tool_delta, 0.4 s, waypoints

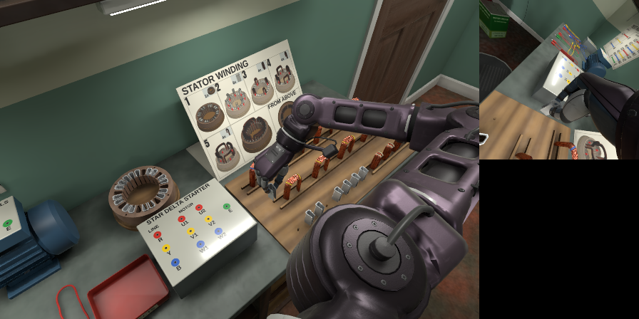R 52 524 382, 0 100 0, -86 0 -50, 2, tips 13 28 104, 13 48 105, 6 37 56, -8 34 50, -18 34 45. Base. Camera 674, -3 74 67, 100 4 0

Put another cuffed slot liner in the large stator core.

R382593482499500518498t501507499i501494498m500500501r500500500l500500500 B500500500
